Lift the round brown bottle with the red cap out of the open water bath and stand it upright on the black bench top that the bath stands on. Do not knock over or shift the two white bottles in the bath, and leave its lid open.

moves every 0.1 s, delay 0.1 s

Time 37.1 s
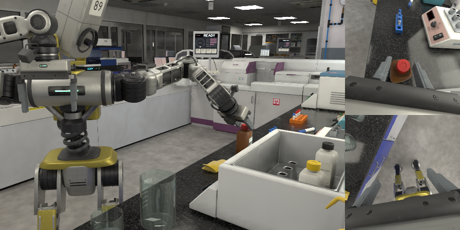C512 R419539444500600500401500487110e349501441 L572574538558564550565500424050e515518575

L499498499500500500530
L496489496
L492478493500500500531
L487468490e497485497
L485462487e496473493
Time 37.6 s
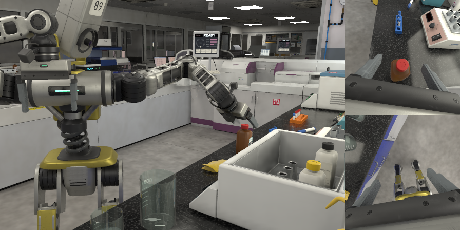C512 R419539444500600500401500487110e349501441 L570569536558564550565500424109e515517575

L485461486e497473491
L486466488e496477492
L492480493e497485495
L497493498
hold
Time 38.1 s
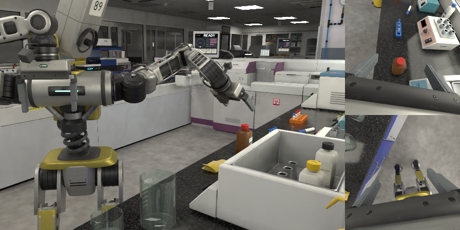C512 R419539444500600500401500487110e349501441 L563552530558564550565500424110e513505572

hold
hold
hold
hold
hold
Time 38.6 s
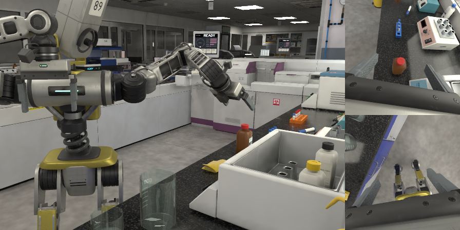C512 R419539444500600500401500487110e349501441 L563552530558564550565500424110e513505572

hold
hold
hold
hold
hold
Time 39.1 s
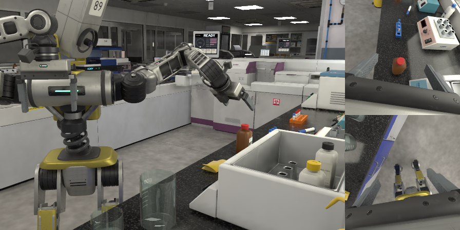C512 R419539444500600500401500487110e349501441 L563552530558564550565500424110e513505572

done
